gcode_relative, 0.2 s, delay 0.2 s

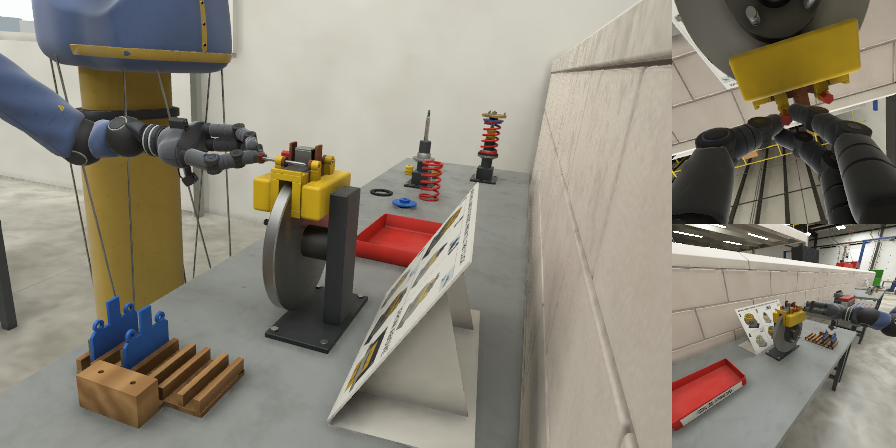R 727 -296 304, 95 31 0, -29 90 33, 0, tips 0 -12 176, 15 13 179, -15 -1 173. Base. Camera 1347 -891 463, -56 77 -31, 80 60 6

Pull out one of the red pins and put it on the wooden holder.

G91 G1 X-8.4 Y-2.6 Z0.4
